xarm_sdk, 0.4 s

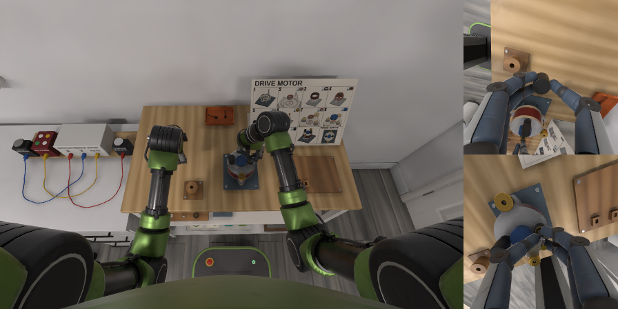R 489 -73 999, -1 -10 -100, -21 -97 10, 0, tips 0 -10 145, 12 8 147, -12 7 146. L 480 188 1023, 0 0 -100, 98 18 0, 18, tips 0 21 145, 12 -14 147, -12 -14 146. Base. Head 0 62. Camera 97 0 1755, 47 0 -88, 0 -100 0
right.set_servo_cartesian([488.7, -72.7, 999.1, 174.3, -0.4, -12.4])
right.set_gripper_position(1)
right.move_thumb(0.0, -9.8, 145.0)
right.move_index(11.5, 8.3, 146.9)
right.move_middle(-11.5, 6.8, 146.3)
left.set_servo_cartesian([480.0, 188.3, 1022.5, -179.9, 0.0, 100.4])
left.set_gripper_position(120)
left.move_thumb(0.0, 21.2, 145.3)
left.move_index(11.5, -13.7, 146.6)
left.move_middle(-11.5, -13.6, 146.4)
base.move(0.0, 0.0, 0.0)
head.move(0.0, 62.0)

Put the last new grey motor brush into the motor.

right.set_servo_cartesian([487.7, -72.6, 994.9, 174.3, -0.4, -12.3])
right.set_gripper_position(0)
right.move_thumb(0.0, -7.0, 144.1)
right.move_index(11.5, 3.7, 145.1)
right.move_middle(-11.5, 5.7, 145.9)
left.set_servo_cartesian([480.1, 188.4, 1022.5, -179.9, 0.0, 100.4])
left.set_gripper_position(20)
left.move_thumb(0.0, 12.6, 142.6)
left.move_index(11.5, -5.2, 143.6)
left.move_middle(-11.5, -4.9, 142.9)
base.move(0.0, 0.1, 0.0)
